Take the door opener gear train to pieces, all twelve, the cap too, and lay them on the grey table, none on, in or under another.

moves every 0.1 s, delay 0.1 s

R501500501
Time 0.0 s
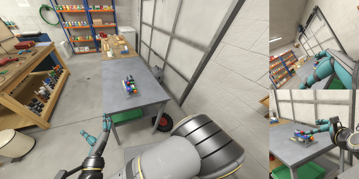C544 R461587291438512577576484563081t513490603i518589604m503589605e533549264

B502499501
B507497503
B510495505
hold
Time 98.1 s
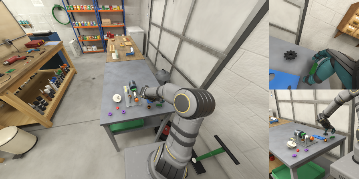C544 R545644368504593537600500490056t513505604i520573605m505574605e545556294

R452485533500490500500
R451485533500490500500
R452485533500490500500
R452485533501490501500t500501500
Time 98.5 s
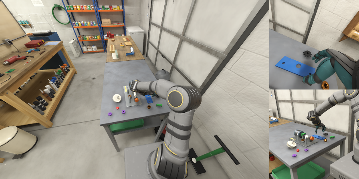C544 R528638380500593536600500502056t513504604i520573605m505574605e543561303

R452485533501490501500
R454486532501491501500
R457487530501492500500
R466490523501493500500
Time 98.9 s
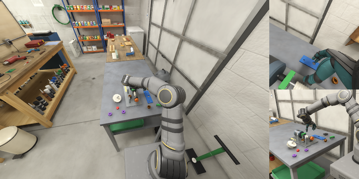C544 R511633391495593536599500514056t513505604i520573605m505574605e537568311

R475492517
R487495509
hold
hold
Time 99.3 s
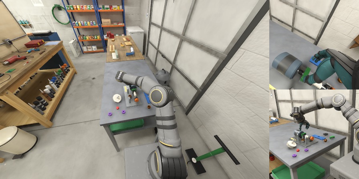C544 R500630398493593536598500519056t513505604i520573605m505574605e530573316

hold
hold
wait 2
R500509501500499500500
R500518501
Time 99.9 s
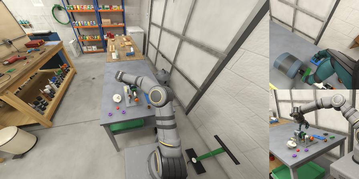C544 R500630398493593536598500520056t513505604i520573605m505574605e530573316

R500526501
R500526500
R501523499
R501518500
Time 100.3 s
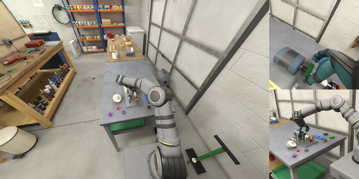C544 R500639398493593536598500520056t513505604i520573605m505574605e530575318

R501511500
hold
hold
hold
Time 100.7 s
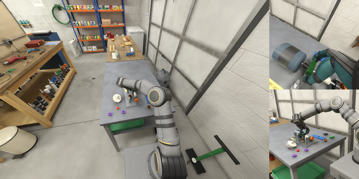C544 R500642398492593536598500520056t513505604i520573605m505574605e530577319

Rt500503500i500497500m500497500
Rt500509500i500491500m500492500
Rt500512500i500488500m500488500
Rt500512500i500488500m500488500
Rt500501500i499500500m500501500
Rt501510498i499496499m500498498
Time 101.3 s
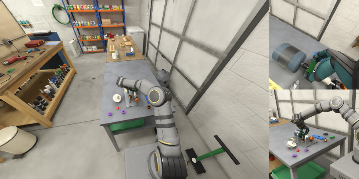C544 R500642398493593536598500520039t513513605i521565606m505565606e530577319

Rt502521495i499491498m500493497
Rt502525494i499487498m500489497
Rt502523494i499487498
R501498500t502526493i498483497m499485497
R501497500
R501494500
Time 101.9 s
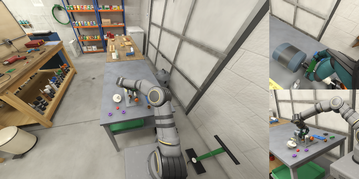C544 R500642398492593536598500520037t513515604i520565605m505565605e530577319

R500490500e503499499
R500483500
R501479499
R501471500
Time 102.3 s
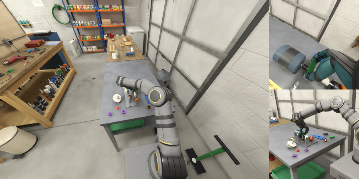C544 R500639398492593536598500520037t512515605i520564606m505564605e531576318

R501463500
R501461500
R500467500
R500480500
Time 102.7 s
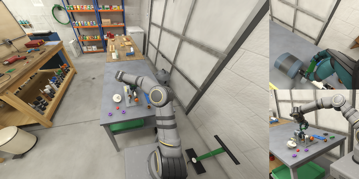C544 R500628398492593536598500520037t513515605i520564606m505564605e531573316

R501490500
hold
R501499500501500500500
hold
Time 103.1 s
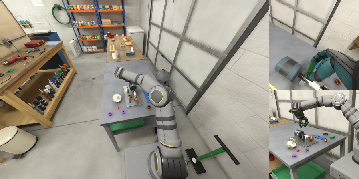C544 R500623398492593536598500520037t513515605i520564606m505564605e531572315

hold
R490500501499497500500
R479500501499493500500
R463500502498487499500
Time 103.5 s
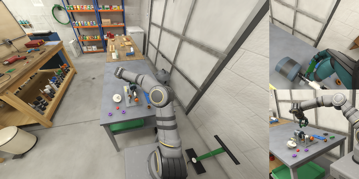C544 R499623398492593537598500521037t513515605i520564606m505564605e530572315

R455500502499483499500
R449503503499480500500
R450507503499478500500
R453514503499477500500
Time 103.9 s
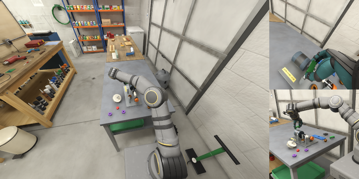C544 R485623399487593533592499538037t513515605i520564606m505564605e524575317

R456520502500477500500
R460527502500478501500
R463533502501478502500
R466539503501478502500
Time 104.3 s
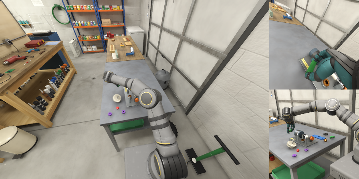C544 R468629399479594527578500562037t513515605i520564606m505564605e519580318

R468542503502479502500
R475541502501482502500
R483538501501487502500
R493529500501493501500
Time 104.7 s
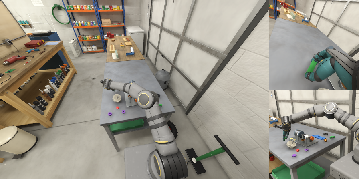C544 R456644400471593522560500580037t513515605i520564606m505564605e518585321

R498521500
R500511500
hold
R501500500500500501500
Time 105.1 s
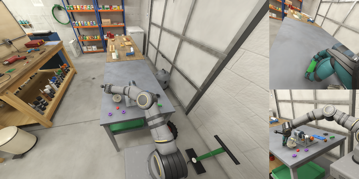C544 R454652400469593521555499584037t513515605i520564606m505564605e517589322

hold
Rt501527492i499485497
Rt501521495i500489498m500490497
R501500500t500507499i500496499m500497499
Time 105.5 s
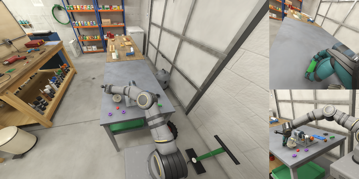C544 R454653400468593521555500584037t512515605i520564606m505564605e517589322

R501501500t501500500i500501500m500501500
Rt501499500i499501500m500501500
Rt500499500i499502500m500502500
Rt500498500i500502500m500502500
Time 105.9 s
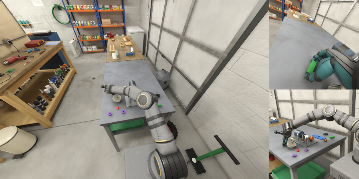C544 R454653400468593521555500584041t513513605i520566605m505566606e517589322

R501498500t500494500i500506500m500505500
R501490500t500491500i500508500m500508500
R503479500500501500500t500494500i500505500m500506500
R509465497499506499500m500503500
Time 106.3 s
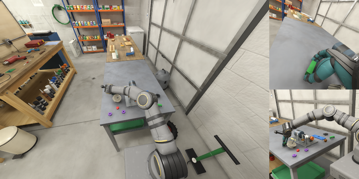C544 R454652400468593521555500584051t512507605i520572606m505571606e518588322

R517455495499512499500
R524450492498518499500
R530451491498520500500
R536457489498521500500
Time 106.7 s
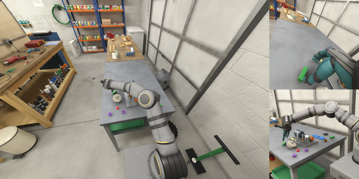C544 R460636398472593524567501575057t512505605i520574606m505574606e519580319

R541466487499521500500
R545478485499522500500
R549489485499522500500
R552500485499522500500
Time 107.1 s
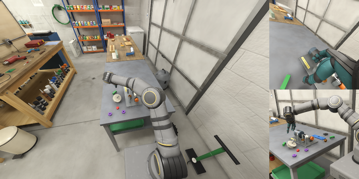C544 R472626395478593529581502558057t512504605i520574606m505574606e523574315

R554507484500522500500e524485491
R554511484501521500500
R552511484501519501500
R543509487500514501500
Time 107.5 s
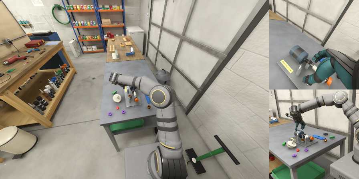C544 R490627389485593534594502535057t512504605i520574606m505574606e531568312

R531507490500510500500
R518504495
R508502498500503500500
hold
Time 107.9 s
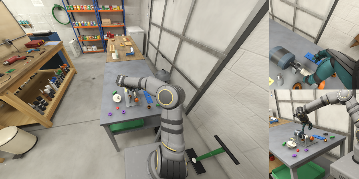C544 R502630385490593536598502521057t512504605i520574606m505574606e536565308

hold
hold
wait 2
R500511500t500505500i500495500m500494500
R500523500t500511500i500490500m500489500
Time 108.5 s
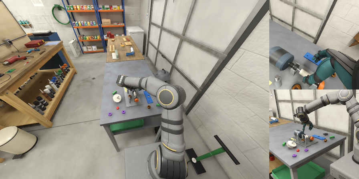C544 R503630385490592537598503521056t512505605i520573606m505574606e536565308

R501534500t500503500i500499500m500498500
R501536500499500500500t501512499i500495500m500495499
R501531500t500502500i500496500m500496500
R500524500t500503500
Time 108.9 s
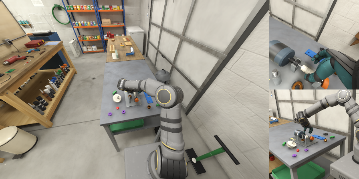C544 R503641385490593536598503521040t513514605i520567606m505566605e536568312

R501513500t500505499i500497499m500497499
Rt501516497i500492499m500493498
R501501500t500501500i500499500m501500500
Rt500496501
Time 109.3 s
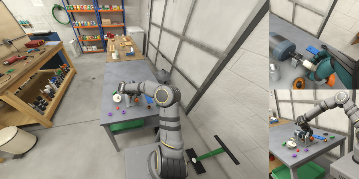C544 R503646385490593536598503521028t513521604i520561605m505561604e535570313

Rm500503501
Rt500501500i500497500m500497500
Rt500505500i500495500m500495500
Ri500495500m500495500
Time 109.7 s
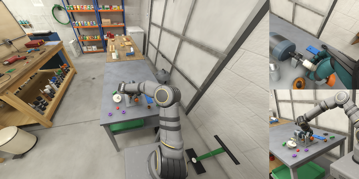C544 R503646385490593536598503521031t513518605i520561605m505562605e535570313

Rt500504500i500495500m500495500
Rt500504500i500495500m500495500
Rt500504500i500495500m500495500
Rt500504500i500495500m500495500
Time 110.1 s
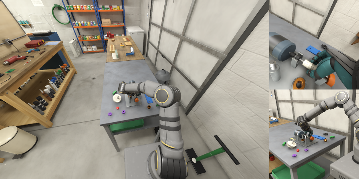C544 R503646385490593536598503521019t513524604i520555605m506555605e535570313

Rt500499500i500499500m500495500
Rt500503499i500497499m500499499
R500499500t501511497i499494498m500496498
R500497500t502519494i499491497m499493497
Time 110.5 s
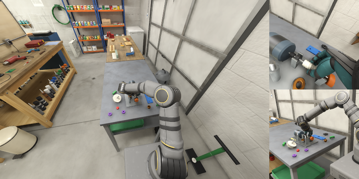C544 R503646385490593536598503521014t513525605i520552606m506551605e535570313

R500493500t502521492i498489496m499492496
R501488500t502520493m499491496
R501480500i498488496
R501472500t502518493
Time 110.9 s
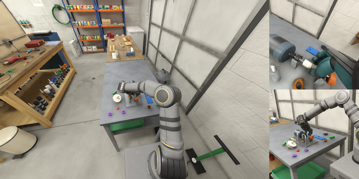C544 R503644385490593536598503521011t513528604i520552605m505550605e535569313

R500466500
R500466500
R500476500
R501488500
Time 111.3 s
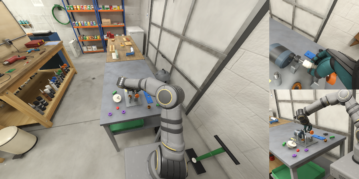C544 R503633385490593536598503521011t513528604i520552605m505550605e536566309

hold
hold
hold
R508499508500498499500
R518500517500496499500
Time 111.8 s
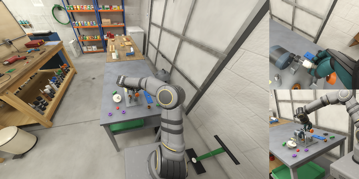C544 R503631385490593536598503521011t513528604i520552605m505550605e536565308

R531502529500494500500
R540506536500491500500
R546511541500489500500
R547515543500488500500
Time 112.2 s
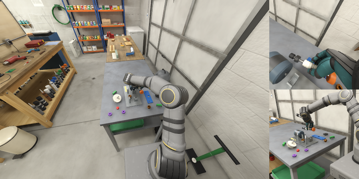C544 R515633397487593534595502530010t513528604i520552605m505550605e542567310

R547520543500487500500
R547522543500487500500
R546524542501487500500
R544525540501489501500
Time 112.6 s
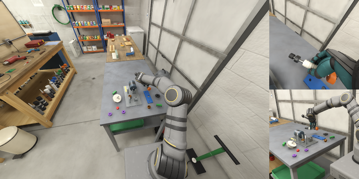C544 R529639410482593531590503543010t513528604i520552605m505550605e547572314

R535527532501491501500
R525529523501493500500
R513525512e508519509
R505520504
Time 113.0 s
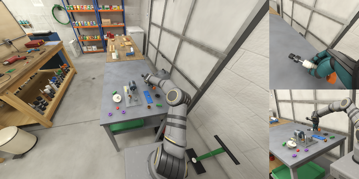C544 R540649421479593530585503552010t512528604i520552605m505550605e553581319

R501510501
hold
R500500500
hold
